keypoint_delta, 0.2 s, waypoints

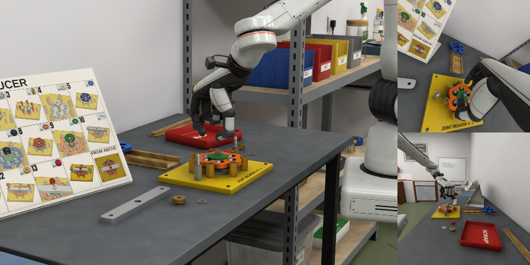R 31 398 1569, -1 100 -1, -57 0 82, 31, tips 22 30 158, 23 103 160, 9 62 105, -14 57 94, -30 56 84. Base. Camera 501, 0 24 97, 100 0 0

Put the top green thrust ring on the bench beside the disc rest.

R519499523499501501504501504t500500500i500500500m500500500l500500500 B500500500
